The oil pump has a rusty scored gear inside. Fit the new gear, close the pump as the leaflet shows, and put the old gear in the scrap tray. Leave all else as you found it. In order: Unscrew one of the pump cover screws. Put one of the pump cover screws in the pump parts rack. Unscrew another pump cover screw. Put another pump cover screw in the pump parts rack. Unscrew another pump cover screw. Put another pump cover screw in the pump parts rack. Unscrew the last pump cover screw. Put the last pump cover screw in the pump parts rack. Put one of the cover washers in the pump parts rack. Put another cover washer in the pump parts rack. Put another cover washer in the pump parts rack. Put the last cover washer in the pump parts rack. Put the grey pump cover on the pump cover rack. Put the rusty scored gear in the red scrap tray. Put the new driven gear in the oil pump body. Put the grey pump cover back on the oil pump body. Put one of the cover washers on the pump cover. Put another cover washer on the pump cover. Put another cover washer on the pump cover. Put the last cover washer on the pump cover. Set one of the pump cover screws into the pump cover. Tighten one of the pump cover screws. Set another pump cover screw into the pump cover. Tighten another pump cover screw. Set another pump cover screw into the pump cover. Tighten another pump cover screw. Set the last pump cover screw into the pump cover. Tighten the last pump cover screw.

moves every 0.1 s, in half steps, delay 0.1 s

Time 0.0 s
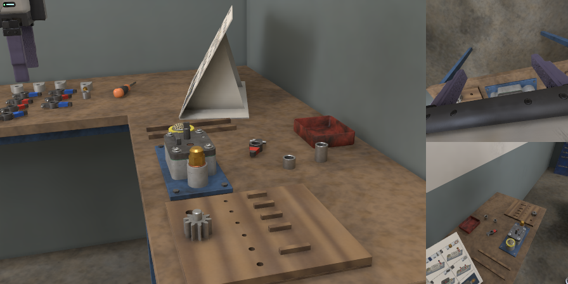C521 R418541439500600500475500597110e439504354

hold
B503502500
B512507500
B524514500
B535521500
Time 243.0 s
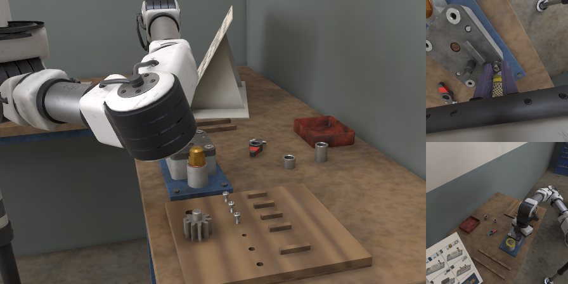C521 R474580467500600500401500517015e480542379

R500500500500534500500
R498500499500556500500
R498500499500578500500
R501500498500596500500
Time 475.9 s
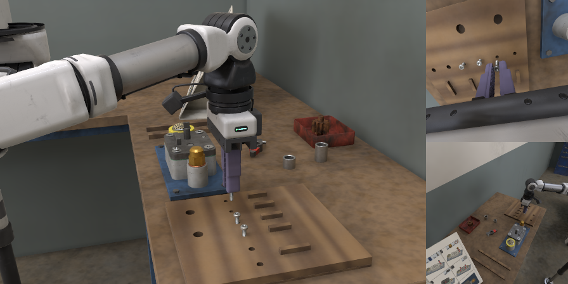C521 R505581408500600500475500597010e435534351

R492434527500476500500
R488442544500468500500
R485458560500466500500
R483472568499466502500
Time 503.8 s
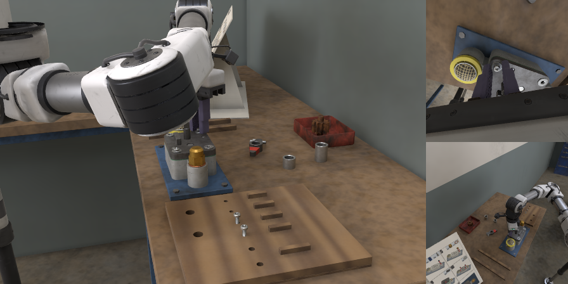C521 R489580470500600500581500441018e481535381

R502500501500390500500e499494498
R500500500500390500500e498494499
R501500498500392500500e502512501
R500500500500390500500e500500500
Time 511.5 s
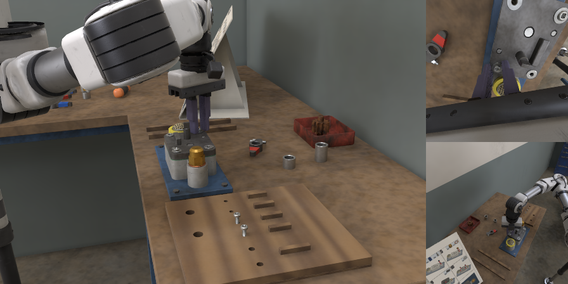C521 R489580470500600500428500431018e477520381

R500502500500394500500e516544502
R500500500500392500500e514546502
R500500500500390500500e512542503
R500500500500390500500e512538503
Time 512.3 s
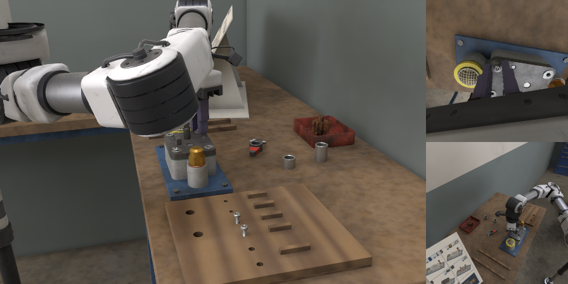C521 R489580470500600500574500433018e481534381

R499500502500390500500e501500498
R500500500500392500500e498494499
R501500498500392500500e500504500
R500500500500390500500e498494499
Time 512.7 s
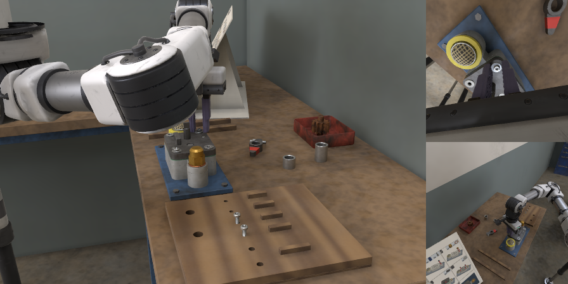C521 R489580470500600500600500496018e481534381

R500500500500390500500e500496500
R500500500500390500500e504510501
R500500500500390500500e500498500
R500500500500392500500e498498499
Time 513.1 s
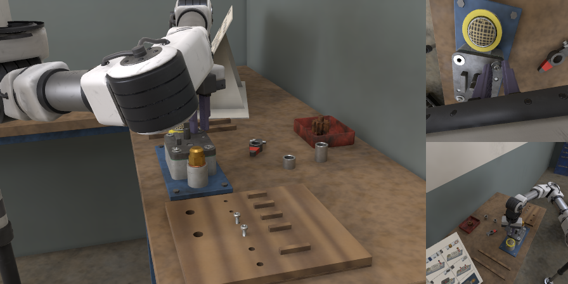C521 R489580470500600500572500569018e482535381

R500498500500392500500e498498499
R502500501500390500500e498494499
R502500501500390500500e502502501
R498502499500390500500e502506501
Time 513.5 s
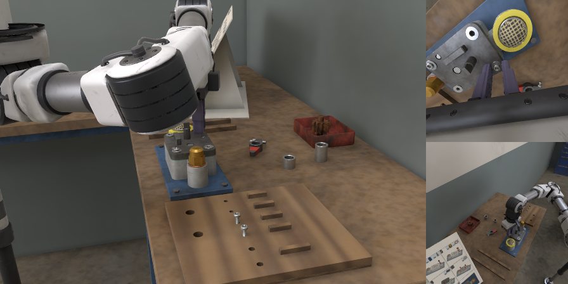C521 R489580470500600500490500600018e481534381

R498502499500390500500e499496502
R500500500500392500500e500502500
R500498500500398500500
R500500500500408500500
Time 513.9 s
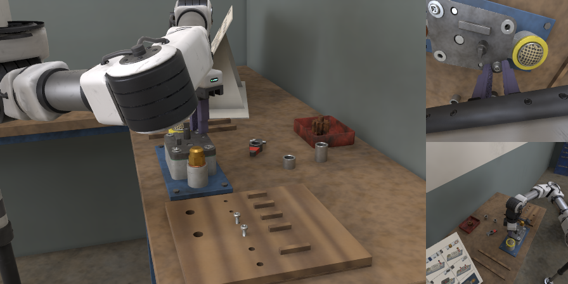C521 R489580470500600500422500563018e482536381

R499500502500426500500
R500500500500448500500
R500500500500468500500
hold
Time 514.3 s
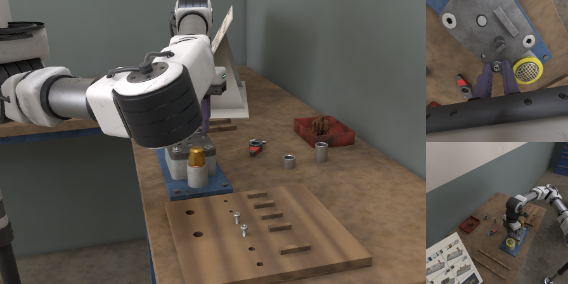C521 R489580471500600500403500522018e483540382

hold
hold
R500500500500500500482
hold
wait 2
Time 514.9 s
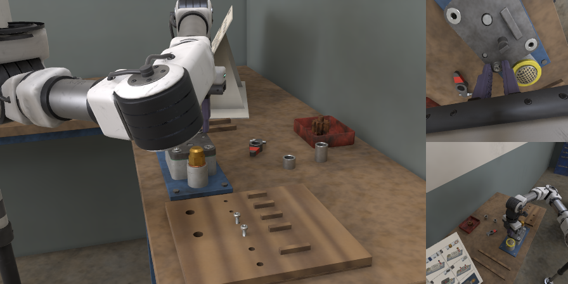C521 R489580470500600500401500516018e483540382

hold
hold
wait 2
R498500499500506500500
R500500500500516500500
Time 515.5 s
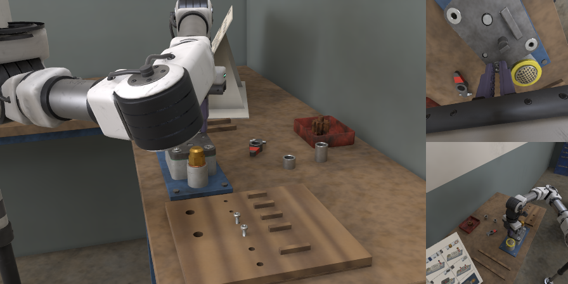C521 R489580470500600500402500518010e483540382

R500500500500536500500
R500500500500558500500
R500500500500578500500
R500500500500596500500
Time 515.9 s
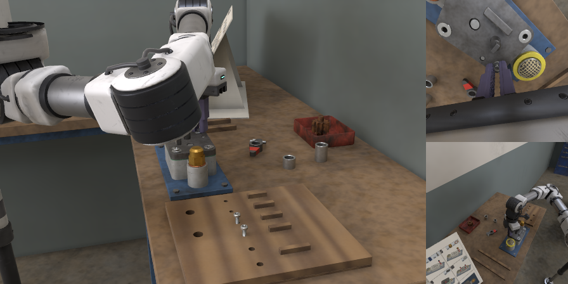C521 R489580470500600500412500547010e482538382

R500500500500606500500
R500500500500608500500
R500500500500608500500
R500500500500610500500
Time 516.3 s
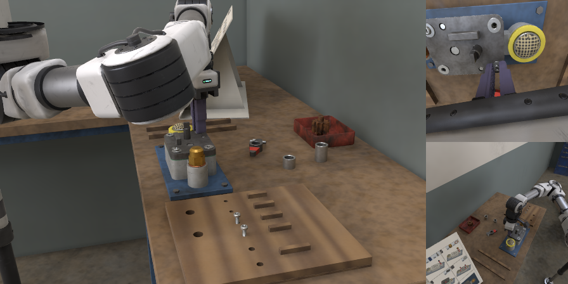C521 R489580470500600500469500595010e480531381

R500500500500610500500
R500500500500610500500
R500500500500608500500
R500500500500608500500e483452501
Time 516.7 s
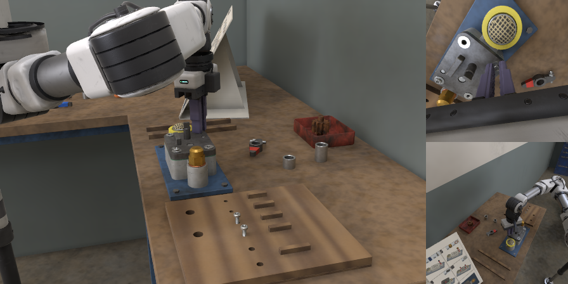C521 R489580470500600500547500588010e478523381

R500500500500610500500e491478502
R500500500500610500500e498492501
R500500500500608500500e500498500
R500500500500608500500e500500500
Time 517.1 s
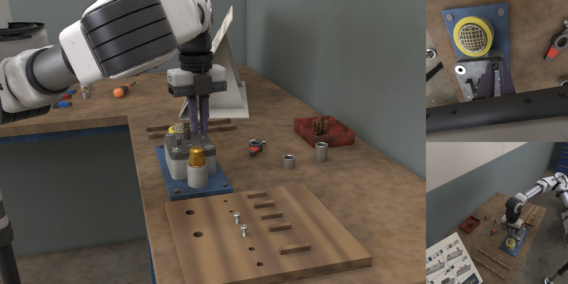C521 R489580470500600500598500519010e476517381

R500500500500610500500e496492501
R500500500500610500500e500502500
R500500500500610500500e498494499
R500500500500610500500e502502499
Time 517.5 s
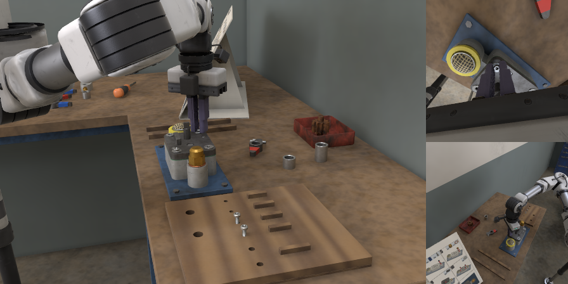C521 R489580470500600500587500451010e476517381

R500500500500610500500e500498500
R500500500500608500500e502508499
R500500500500608500500e500502500
R500500500500610500500e500498500
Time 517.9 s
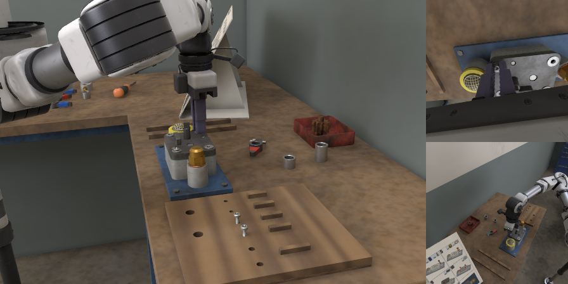C521 R489580471500600500526500403010e476517381

R500500500500610500500e500500500
R500500500500610500500e500504500
R500500500500604500500e502508499
R498500499500592500500e498494499
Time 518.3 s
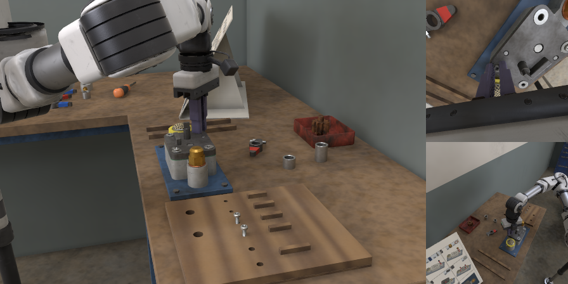C521 R489580471500600500441500419010e476518381

R498500499500574500500e493482502
R498500499500552500500
R498500499500532500500
hold
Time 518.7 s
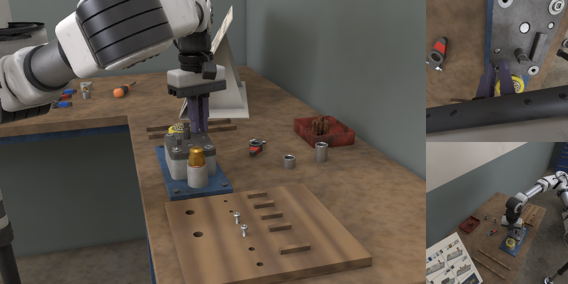C521 R489580471500600500415500448010e475515381

hold
hold
R498500499500500500514
R498500499500500500508
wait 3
